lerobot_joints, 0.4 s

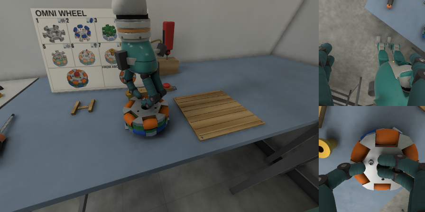R joints 77 66 -80 123 -100 76 71, 362 -196 66, 0 -1 -100, -100 -6 0, 18, tips 0 -18 129, 12 17 130, -12 16 130. L joints 127 79 -78 102 -54 109 -33, 362 239 451, 0 0 -100, 0 -100 0, 126, tips 0 75 145, 12 -74 147, -12 -74 147. Torso joints 483. Base. Head -46 41. Camera 167 -60 247, 53 -54 -65, -71 -70 0
{"right_j1.pos": 77.3, "right_j2.pos": 65.6, "right_j3.pos": -80.4, "right_j4.pos": 122.9, "right_j5.pos": -100.5, "right_j6.pos": 76.1, "right_j7.pos": 71.4, "right_grip.pos": 14, "right_thumb_x.pos": 0.0, "right_thumb_y.pos": -18.5, "right_thumb_z.pos": 129.4, "right_index_x.pos": 11.5, "right_index_y.pos": 16.7, "right_index_z.pos": 130.3, "right_middle_x.pos": -11.5, "right_middle_y.pos": 16.0, "right_middle_z.pos": 130.4, "left_j1.pos": 127.4, "left_j2.pos": 78.6, "left_j3.pos": -78.5, "left_j4.pos": 102.0, "left_j5.pos": -54.0, "left_j6.pos": 108.6, "left_j7.pos": -33.3, "left_grip.pos": 100, "left_thumb_x.pos": 0.0, "left_thumb_y.pos": 75.1, "left_thumb_z.pos": 145.4, "left_index_x.pos": 11.5, "left_index_y.pos": -74.1, "left_index_z.pos": 146.5, "left_middle_x.pos": -11.5, "left_middle_y.pos": -74.1, "left_middle_z.pos": 146.5, "t1.pos": 482.9, "forward.pos": 0.0, "left.pos": 0.0, "turn_left.pos": 0.0, "pan.pos": -45.5, "tilt.pos": 40.7}

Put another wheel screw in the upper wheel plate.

{"right_j1.pos": 79.0, "right_j2.pos": 67.0, "right_j3.pos": -79.7, "right_j4.pos": 123.2, "right_j5.pos": -97.9, "right_j6.pos": 77.0, "right_j7.pos": 71.4, "right_grip.pos": 15, "right_thumb_x.pos": 0.0, "right_thumb_y.pos": -18.9, "right_thumb_z.pos": 129.5, "right_index_x.pos": 11.5, "right_index_y.pos": 17.1, "right_index_z.pos": 130.3, "right_middle_x.pos": -11.5, "right_middle_y.pos": 16.7, "right_middle_z.pos": 130.7, "left_j1.pos": 127.3, "left_j2.pos": 78.6, "left_j3.pos": -78.5, "left_j4.pos": 102.0, "left_j5.pos": -54.0, "left_j6.pos": 108.6, "left_j7.pos": -33.3, "left_grip.pos": 100, "left_thumb_x.pos": 0.0, "left_thumb_y.pos": 75.1, "left_thumb_z.pos": 145.4, "left_index_x.pos": 11.5, "left_index_y.pos": -74.1, "left_index_z.pos": 146.5, "left_middle_x.pos": -11.5, "left_middle_y.pos": -74.1, "left_middle_z.pos": 146.5, "t1.pos": 483.1, "forward.pos": -0.1, "left.pos": 0.1, "turn_left.pos": 0.0, "pan.pos": -45.5, "tilt.pos": 40.6}
